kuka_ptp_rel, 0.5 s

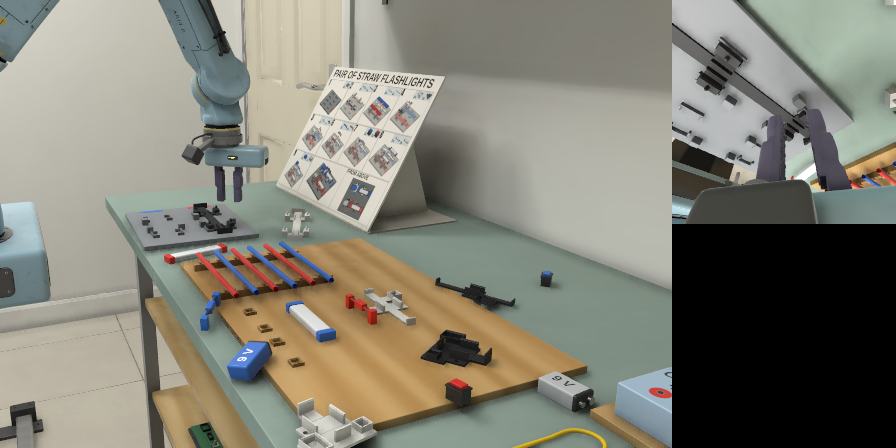R joints 3 35 11 121 -22 30 -42, 486 44 62, -1 0 -100, 81 -59 -1, 19. Torso joints 526. Base. Camera 155 -1092 333, 42 87 -27, 90 -44 0

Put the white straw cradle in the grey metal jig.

PTP_REL {A1 -6.74, A2 1.85, A3 -11.84, A4 -6.69, A5 14.68, A6 4.06, A7 31.04}
GRIP(27.8)
